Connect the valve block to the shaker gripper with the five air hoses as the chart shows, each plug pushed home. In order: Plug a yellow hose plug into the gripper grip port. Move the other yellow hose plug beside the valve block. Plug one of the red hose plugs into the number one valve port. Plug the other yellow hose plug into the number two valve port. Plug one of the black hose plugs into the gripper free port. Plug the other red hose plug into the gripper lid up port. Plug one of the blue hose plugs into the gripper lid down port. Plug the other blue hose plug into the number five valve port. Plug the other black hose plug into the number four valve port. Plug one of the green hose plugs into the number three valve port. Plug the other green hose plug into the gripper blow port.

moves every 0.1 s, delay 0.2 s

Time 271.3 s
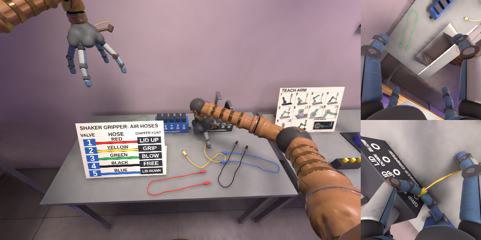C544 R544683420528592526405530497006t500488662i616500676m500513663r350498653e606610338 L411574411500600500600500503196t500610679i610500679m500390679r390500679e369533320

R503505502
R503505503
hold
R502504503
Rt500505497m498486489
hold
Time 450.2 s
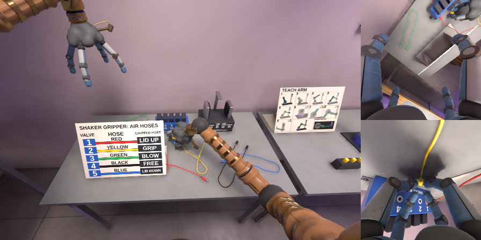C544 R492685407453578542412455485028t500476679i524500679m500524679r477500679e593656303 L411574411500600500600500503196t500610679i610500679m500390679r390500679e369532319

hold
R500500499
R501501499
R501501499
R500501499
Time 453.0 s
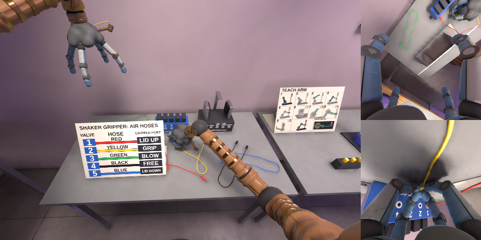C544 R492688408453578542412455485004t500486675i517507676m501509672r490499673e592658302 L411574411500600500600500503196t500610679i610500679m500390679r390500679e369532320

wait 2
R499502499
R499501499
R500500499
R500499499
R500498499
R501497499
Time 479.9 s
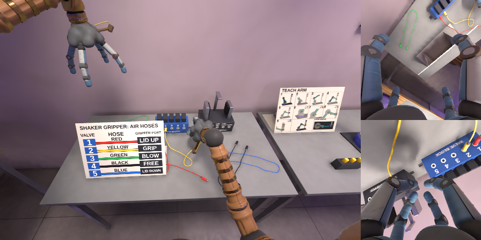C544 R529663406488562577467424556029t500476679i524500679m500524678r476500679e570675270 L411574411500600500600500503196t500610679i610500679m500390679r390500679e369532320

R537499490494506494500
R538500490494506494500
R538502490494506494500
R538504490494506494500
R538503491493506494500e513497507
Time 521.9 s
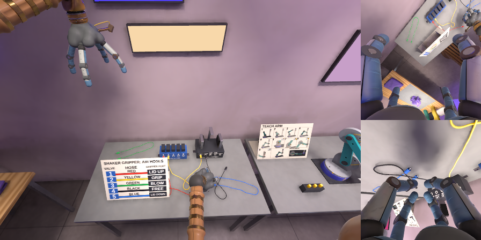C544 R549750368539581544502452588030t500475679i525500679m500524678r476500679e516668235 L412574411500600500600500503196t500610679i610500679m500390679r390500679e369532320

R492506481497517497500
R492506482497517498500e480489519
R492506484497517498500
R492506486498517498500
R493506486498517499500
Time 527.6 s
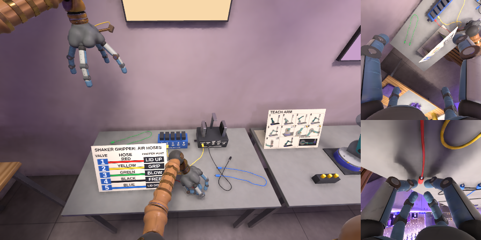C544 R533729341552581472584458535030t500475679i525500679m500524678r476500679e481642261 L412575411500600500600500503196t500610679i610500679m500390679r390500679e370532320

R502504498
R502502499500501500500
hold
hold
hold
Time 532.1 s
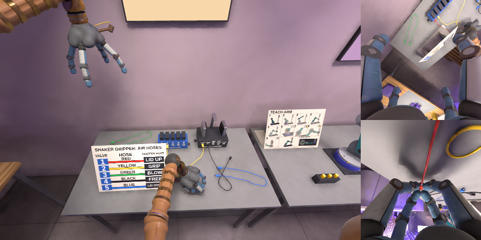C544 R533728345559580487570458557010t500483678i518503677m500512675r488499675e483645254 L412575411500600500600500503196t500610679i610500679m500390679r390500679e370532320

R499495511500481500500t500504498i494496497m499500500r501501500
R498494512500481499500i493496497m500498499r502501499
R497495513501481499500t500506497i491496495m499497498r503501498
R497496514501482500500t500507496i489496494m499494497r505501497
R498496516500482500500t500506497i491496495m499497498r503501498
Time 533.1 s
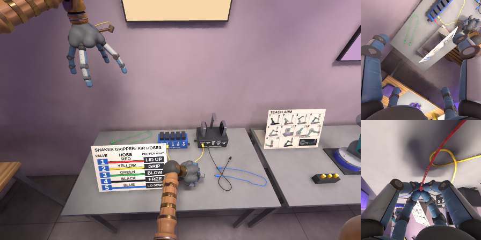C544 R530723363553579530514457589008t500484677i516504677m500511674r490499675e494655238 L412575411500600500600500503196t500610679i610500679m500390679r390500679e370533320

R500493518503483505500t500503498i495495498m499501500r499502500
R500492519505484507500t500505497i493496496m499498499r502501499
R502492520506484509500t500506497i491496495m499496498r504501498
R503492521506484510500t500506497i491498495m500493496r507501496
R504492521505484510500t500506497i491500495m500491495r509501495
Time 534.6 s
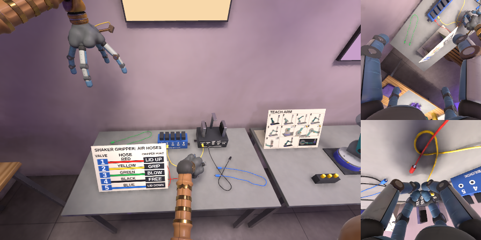C544 R528719377529580552486450585014t500483678i516500678m500516678r484500678e506663235 L412575411500600500600500503196t500610679i610500679m500390679r390500679e369533320

R503508498497509499500
R503509498497511498500t500499500
R504509498497512497500
R505510498497512498500
R505511497497512498500
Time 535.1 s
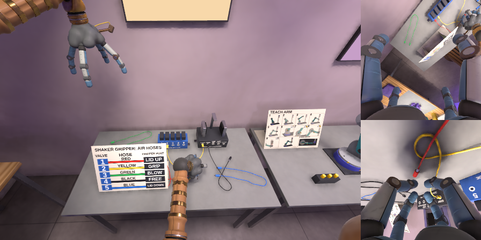C544 R530723376539581543498454589030t500476679i525500679m500525679r476500678e501660240 L412575411500600500600500503196t500610679i610500679m500390679r390500679e369533320

R505510498497511498500
R504507498497508499500
R502504498498505499500
R502502499
hold
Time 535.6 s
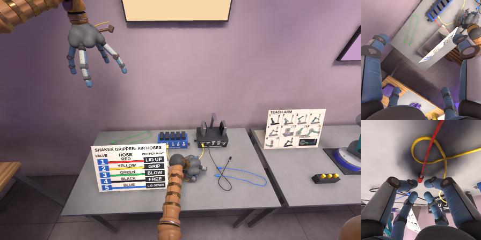C544 R532728375549582530513459590030t500476679i525500679m500525679r475500678e495656250 L412575411500600500600500503196t500610679i610500679m500390679r390500679e369533320

hold
R500501498
R499503498
R498504498
R499503498501500500500
R500502499
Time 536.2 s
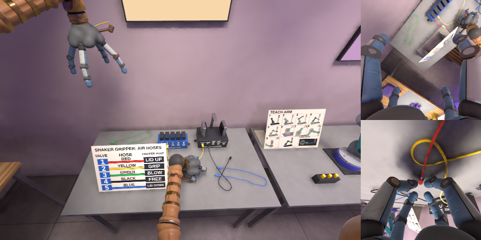C544 R532730375550582529514460590030t500476679i525500679m500525679r475500678e495656251 L412575411500600500600500503196t500610679i610500679m500390679r390500679e369533320

hold
hold
hold
R501500498
R501501498
R501501499
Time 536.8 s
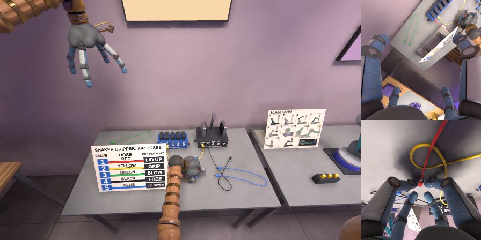C544 R531731375550582529514459590030t500476679i525500679m500525679r475500678e496656250 L412575411500600500600500503196t500610679i610500679m500390679r390500679e369533320

R501501499
R501501499
R502501499
R502501499
R501502499
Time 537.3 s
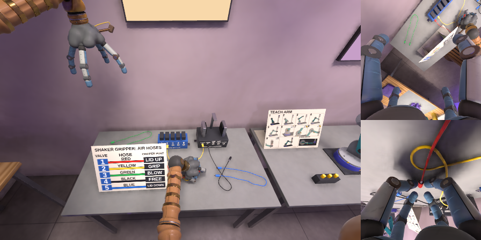C544 R531732374550582530514459590030t500476679i525500679m500525679r475500678e496657250 L412575411500600500600500503196t500610679i610500679m500390679r390500679e369533320

R501502499
hold
R501499499t500498501
Rt500497501
Rt500497501
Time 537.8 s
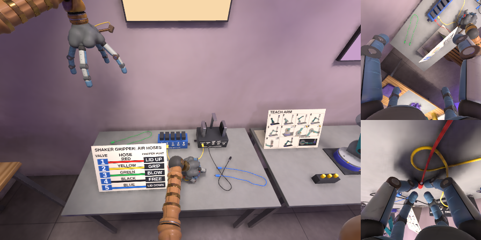C544 R532732375550582529514459590028t500477678i525500679m500525679r475500678e496657251 L412575411500600500600500503196t500610679i610500679m500390679r390500679e369533320

hold
hold
Rt500497501
Rt500497502
R502500500
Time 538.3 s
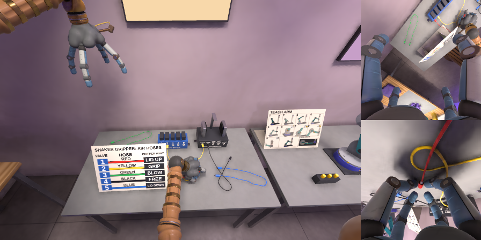C544 R532732374550582529514459590030t500476678i525500679m500525679r475500678e496657250 L412575411500600500600500503196t500610679i610500679m500390679r390500679e369533320

R504500501
hold
hold
hold
R502504499t500503500i497500500m500497500r503500500
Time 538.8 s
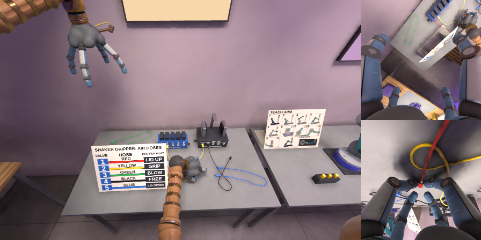C544 R532732375550582529514459590030t500476679i525500679m500525679r475500678e496657251 L412575411500600500600500503196t500610679i610500679m500390679r390500679e369533320

R502507499t500505500i495500500m500495500r504500500
R501508499t500503501r504500500
R501508500t500496502i502499501m500495500r505500500
Rt500499500i496497498m500495497r505500497
R502506501500500501500t500505497i487496493m500487492r513500492
Rt500511493i478496487m500479486r520500486
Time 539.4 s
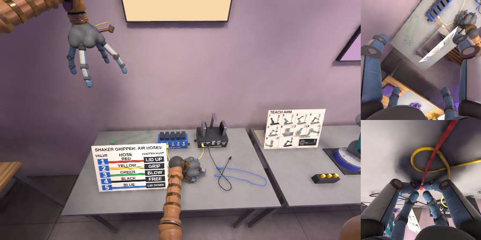C544 R532734375550582529514459590017t500484677i520504678m500520679r480500679e497657252 L412575411500600500600500503196t500610679i610500679m500390679r390500679e370533320

R502505500t500511493i477495486m500482488r518500488
Rt500509495i480494488m499489493r511501493
Rt500505498i488493493m499494497r506501497
Rt500501500i494493497m499500500r500501500
Rt500497502i499492500m499505503r495501503
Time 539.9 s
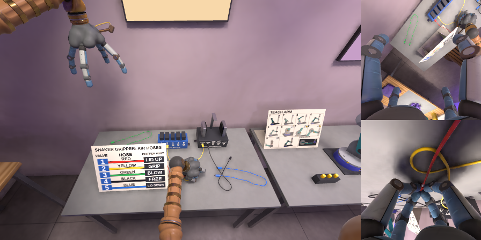C544 R532734375549582529514459590004t500487674i516507676m501510672r490499672e497657251 L412575411500600500600500503196t500610679i610500679m500390679r390500679e370533320

hold
Ri497493499
hold
hold
R501502499
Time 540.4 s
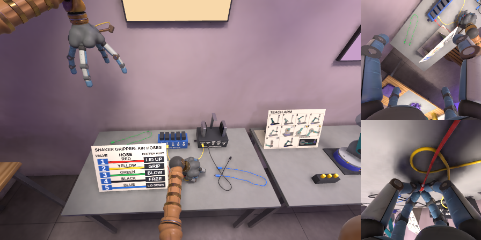C544 R532734375549582529514459590009t500486675i518507676m500515675r485500675e497657251 L412575411500600500600500503196t500610679i610500679m500390679r390500679e370533320

R502501499
R501500499
R501500499
R501499499
R501498498
R501497499
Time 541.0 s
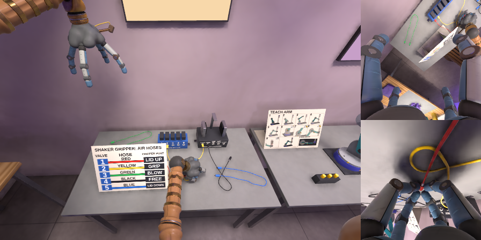C544 R532734375549582529514459590010t500485676i518505677m500515675r485500675e497657251 L412575411500600500600500503196t500610679i610500679m500390679r390500679e370533320

R501496499t500501500
R501495499t500503499i495497498m500498500r501500500
R501495498t500504498i494497497m500497499r503500499
R500495499t500505497i492497496m500496498r504500498
R500496499t500506497i492497496m500496498r504500498
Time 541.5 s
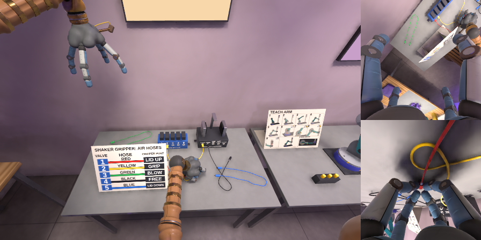C544 R533732375549582529514459590013t500482678i518503677m500515675r485500675e496657251 L412575411500600500600500503196t500610679i610500679m500390679r390500679e369533320

R501497499
hold
hold
Rr502501499
Re508506503
Re517512502
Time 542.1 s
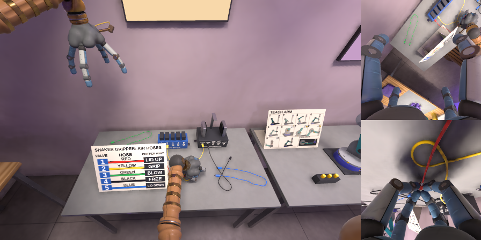C544 R532731375549582529514459590009t500483677i517504676m500511674r488499674e496657250 L412575411500600500600500503196t500610679i610500679m500390679r390500679e369533320

Rt500506497i491496495m500496498r503501498e520513502
Re520512503
Rt500505498i492496497m500498499r502501500e520511504
Rr502501500e519511504
R501499500500499500500i492496496e518510504
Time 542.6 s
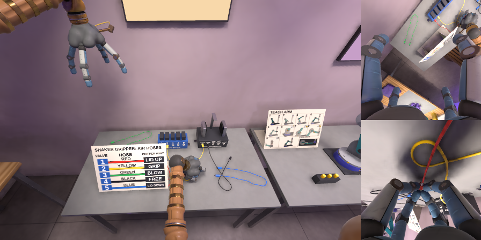C544 R532731375549582529514459590007t500484677i516504676m501511674r489499673e504662250 L412575411500600500600500503196t500610679i610500679m500390679r390500679e369533320

R500495502500496500500t500506497i491496496m499497499r503501499
R499491505501493500500
R497486509501488499500
R497483512501484498500e516507499
R497483513503484501500t500506497i491495495m500496498r503501498
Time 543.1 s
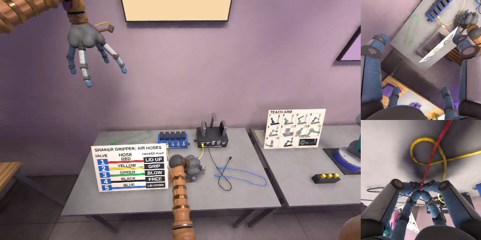C544 R532729376548581533509458591008t500484677i516505677m500511675r489499674e513667249 L412575411500600500600500503196t500610679i610500679m500390679r390500679e369533319

R499486513504484504500t500505498i492499495m500495497r505501497
R500488513504485507500t500496503i506500503m500507504r493501504
R501503495499504499500t500495503
hold
hold
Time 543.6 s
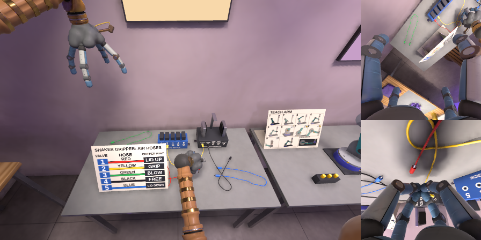C544 R529720385533581549484453587006t500486677i512500675m500512675r488500675e524672247 L412575411500600500600500503196t500610679i610500679m500390679r390500679e369533320

Rr499500501
hold
R503501498500502500500t500496500i504500501m500504501r496500501
R503505497499505500500t500493500i507500501m500507500r493500500
R502508496497508499500
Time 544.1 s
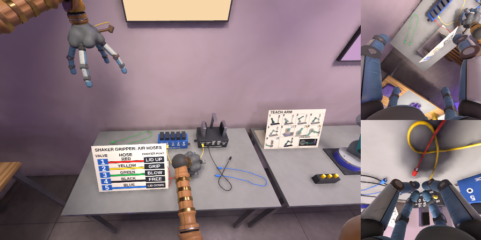C544 R530723382540580544490456589016t500482679i518500678m500518679r482500679e520670247 L412575411500600500600500503196t500610679i610500679m500390679r390500679e369533320

R502508496496509498500i504500500
R502508496497509499500
R504509496497509499500
R504508496497507499500
hold
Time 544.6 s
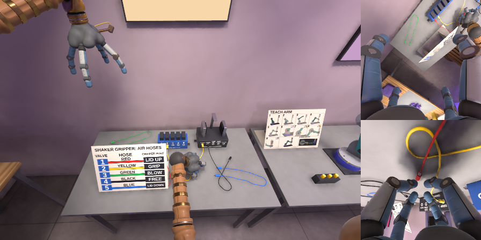C544 R531727380547582534502461592030t500475679i524500679m500524679r475500679e512666252 L412575411500600500600500503196t500610679i610500679m500390679r390500679e369533319

R501500498500501500500
hold
hold
R501502499
R502504499
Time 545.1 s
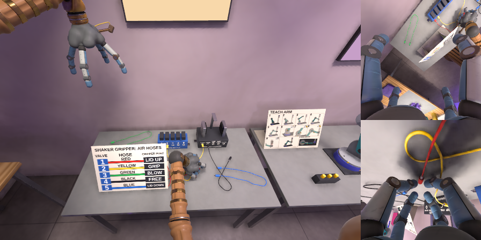C544 R532729379550582528508463593030t500475679i525500679m500524679r475500679e509664255 L412575411500600500600500503196t500610679i610500679m500390679r390500679e369533320

R503504500
R503503500
hold
R502500499
hold
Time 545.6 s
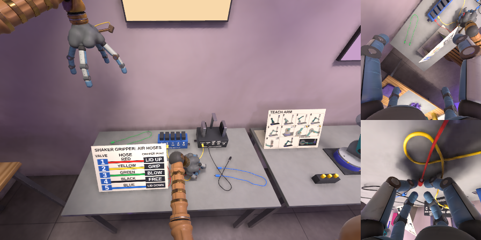C544 R532731379550582528508463593030t500475679i525500679m500524679r475500679e509665255 L412575411500600500600500503196t500610679i610500679m500390679r390500679e369533319

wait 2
R500500499
R499501498
R499502498
hold
R501501498
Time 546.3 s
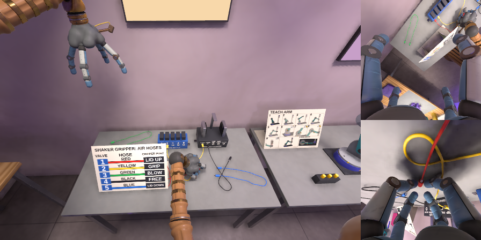C544 R532732379550582528508463593030t500475679i525500679m500524679r475500679e509665255 L412575411500600500600500503196t500610679i610500679m500390679r390500679e369533319

R502501498
R502501499
R501501499
R501502499
R501503498
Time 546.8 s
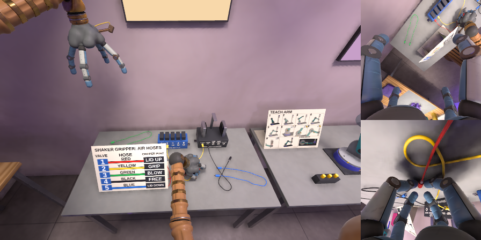C544 R532732379550582528508463593029t500476679i524500679m500524679r475500679e510665255 L412575411500600500600500503196t500610679i610500679m500390679r390500679e369533320

R501499499
Rt500498501
hold
hold
hold
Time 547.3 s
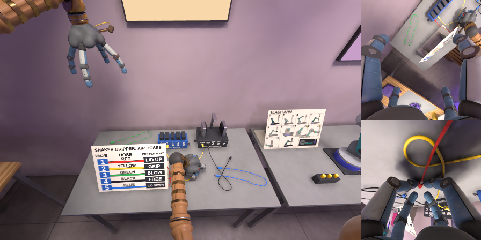C544 R532732379550582528508463593029t500476679i524500679m500524679r475500679e509665255 L412575411500600500600500503196t500610679i610500679m500390679r390500679e369533320

hold
R501501498t500503500i496500500m500496500r504500500
R501502498t500503499i495500498m500495498r506500498
R501502499t500506497i490500495m500490495r510500495
R501502499t500509496i487500493m500487493r514500493
R500502499t500506497i490499495m500492496r509500495
R501502499t500502499i497498499m500499500r501500500
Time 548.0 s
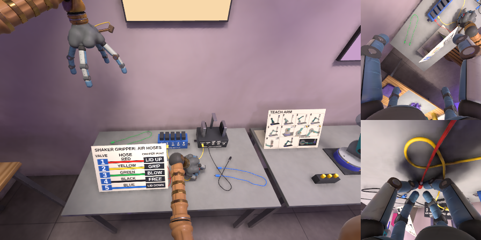C544 R532733379550582528508463593020t500480677i520501677m500519677r481500677e510665255 L412575411500600500600500503196t500610679i610500679m500390679r390500679e369533320

R501501500t500502499i497496499m500501501r499500501
Rt500503499i495496498m500498500r501500500
Rt500505498i493496497m500496498r504500498
Rt500506497i491496495m500494496r506500496
Rt500507496i490496494m500493495r507500495
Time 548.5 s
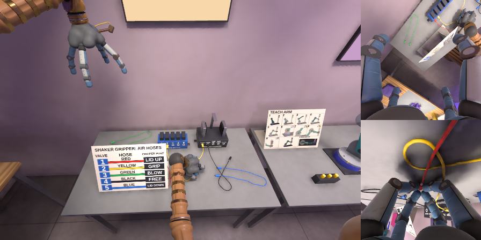C544 R532734379550582528508463593011t500483676i515504675m500513674r488500674e510665256 L412575411500600500600500503196t500610679i610500679m500390679r390500679e369533320

Rt500508495i488496493m500492495r508501495
Rt500506497i490496495m500495498r505501498
R502501499t500503498i494495497m500499499r500502500
R502502499t500501500i497495499m500501501r498502502
R502503499t500501500i499495500m500503502r496501502
